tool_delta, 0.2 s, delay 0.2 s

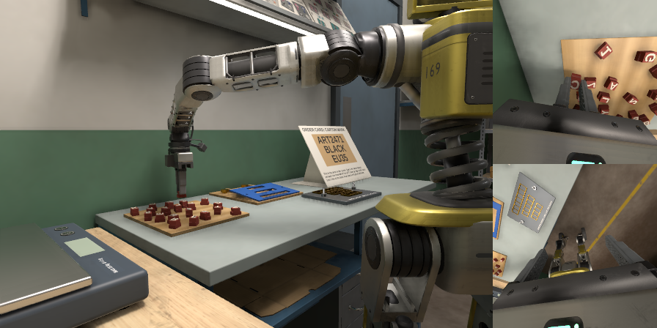R 556 -147 986, 0 100 0, 100 0 -4, 110. L -210 170 968, 0 100 0, 49 0 -87, 17. Base. Camera 227, 0 9 100, 100 2 0

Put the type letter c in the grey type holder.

R500500500 L582525478499500469493 B500500500
